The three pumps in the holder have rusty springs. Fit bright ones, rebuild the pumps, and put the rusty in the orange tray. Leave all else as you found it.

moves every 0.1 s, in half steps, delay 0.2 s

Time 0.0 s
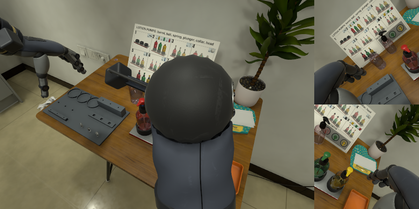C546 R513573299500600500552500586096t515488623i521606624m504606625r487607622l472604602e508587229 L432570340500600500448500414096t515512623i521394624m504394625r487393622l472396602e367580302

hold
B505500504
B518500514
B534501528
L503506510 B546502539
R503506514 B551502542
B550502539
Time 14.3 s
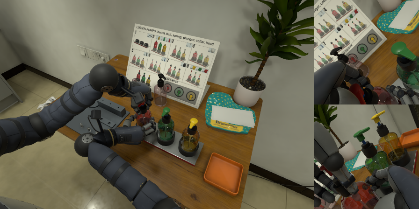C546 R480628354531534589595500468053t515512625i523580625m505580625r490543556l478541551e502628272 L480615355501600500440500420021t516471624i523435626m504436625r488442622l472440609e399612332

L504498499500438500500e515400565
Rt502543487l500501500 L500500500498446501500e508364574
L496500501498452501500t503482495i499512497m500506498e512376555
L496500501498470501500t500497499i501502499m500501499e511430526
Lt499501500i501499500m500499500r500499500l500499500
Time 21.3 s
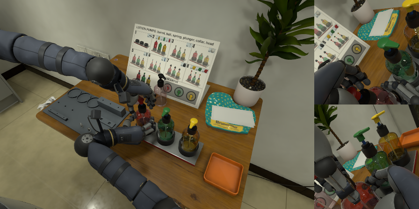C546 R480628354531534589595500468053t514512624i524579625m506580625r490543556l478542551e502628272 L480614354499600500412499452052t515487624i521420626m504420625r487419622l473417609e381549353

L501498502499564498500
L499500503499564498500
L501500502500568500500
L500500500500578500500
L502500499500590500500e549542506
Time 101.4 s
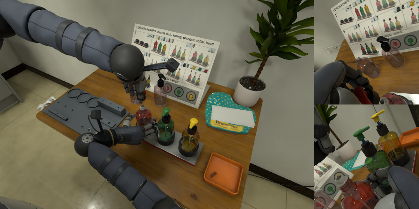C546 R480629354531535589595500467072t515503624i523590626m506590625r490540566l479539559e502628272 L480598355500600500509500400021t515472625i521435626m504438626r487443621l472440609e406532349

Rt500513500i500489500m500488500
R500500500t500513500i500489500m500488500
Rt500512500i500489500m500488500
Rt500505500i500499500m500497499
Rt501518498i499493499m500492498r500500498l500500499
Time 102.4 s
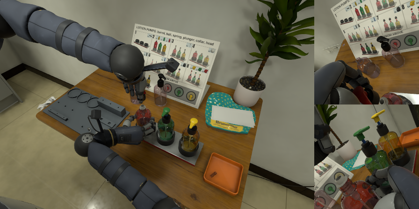C546 R480629354530535589595500468053t515513624i524582625m507581626r490540563l479540556e502628272 L480598355500600500509500400021t515472625i521435626m504438626r487443621l472440609e406532349

Rr500500497l500500498
Rl500500498
Rr500501497l500500498
Lt505481494i498516494m500504498
Rr500501498l500501498
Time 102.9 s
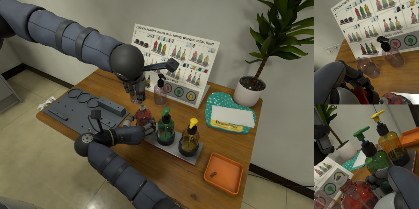C546 R480629354530535589595500468053t515513625i524581625m507581626r490540559l479540553e502628272 L480598355500600500509500400021t513472625i523435626m505437626r487443621l472440609e406532349

L500502500501500497500
L497506499502500493500
Rr500501499 L496516499502500487500
L494526502502502482500
L492530503501500480500t505479494m500503499
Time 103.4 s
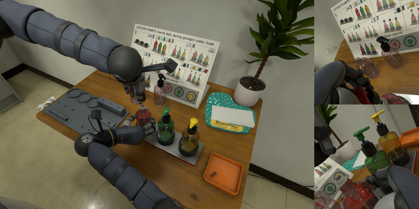C546 R480629354530535589595500468053t515513625i524581625m507581626r490541557l478541551e502628272 L480599355503600500509500400021t514473625i523436626m504438625r487443621l472440609e405532349

Rr499502499 L494530500501500478500
L496522499502500482500
L498514501500500489500
L500510500501500496500e496502501
L500508500e502498499
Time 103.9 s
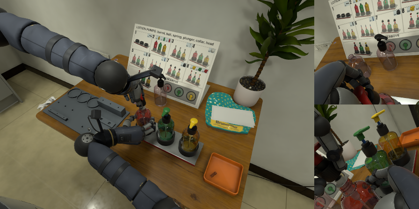C546 R480629354530535589595500468053t515513625i524581625m507581626r490543556l478541551e502628272 L479606355520598502509500400021t515473625i523435626m504438625r487443621l472440609e398539352

L500506500t504478493i498517494
L498504501
L496502499t504477493i498518494
L496502499m500504499
L496500499499500504500t504476492i498519493
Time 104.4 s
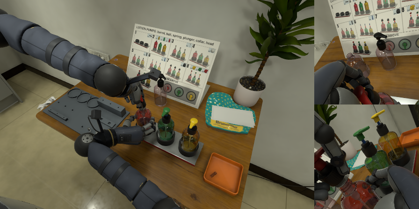C546 R480629354530535589595500468053t515513625i524581625m507581626r490543556l478541551e502628272 L479608355521598502509500400021t515473625i522435626m504438625r487443621l472440609e397539352

L497500499500500511500
L504500499498500518500
L509502501497500522500
L511502500497500522500
L511502500499500520500
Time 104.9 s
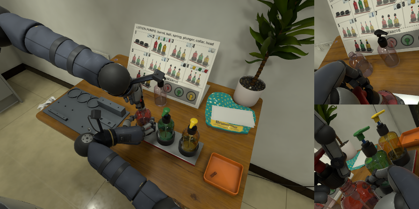C546 R480629354530535589595500468053t515513625i524581625m507581626r490543556l478541551e502628272 L478608355512599501509500400021t515472624i521435626m504438625r487443621l472440609e399539352

Rt504535491m498480495 L507504502500500513500
L503506501
L498506501
L497504499
L499504496
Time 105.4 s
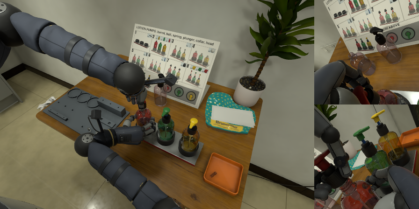C546 R480629354530535589595500468053t516513625i524582625m506581626r490543556l478541551e502628272 L480609355500600500509500400021t515472624i521435626m504438625r487443621l472440609e407538350

L501504496
L502504499
L503504501
L501504502
L499506503
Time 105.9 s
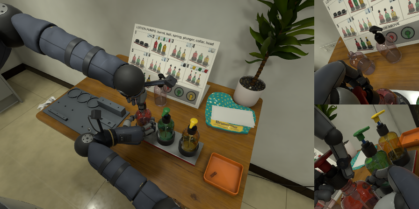C546 R480629354531535589595500468053t516513625i524582625m505581626r490543556l478541551e502628272 L480610355500600500509500400021t515472624i521435626m504438625r487443621l472440609e408538350

L498508501
L497510499t504474491i499521493m501505498
L499510498500492500500t504472490i499522492
L501508497500482500500e520504497
L502508499500474500500e526502495
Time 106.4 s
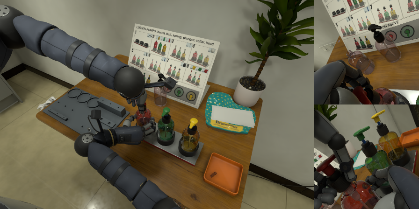C546 R480629354530535589595500468053t516513625i524581625m505581626r490543556l478541551e502628272 L480612355500600500510500400020t516472624i522435626m504439626r487443621l472440609e408539351

Rt502535491m500481495 L500508500500470500500
L500506500500470500500
L499506498500472500500
L500506500500480500500
hold
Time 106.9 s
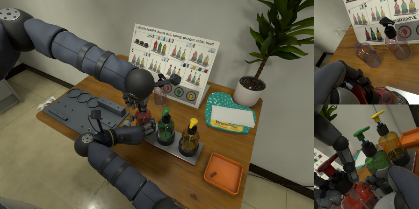C546 R480629354530535589595500468053t515513625i524581625m506581626r490543556l478541551e502628272 L480613355500600500534500406020t514472624i523435626m505438626r487443621l472440609e413541350

Lt506473491m500506497
hold
hold
hold
L500508500498504501500t507472490
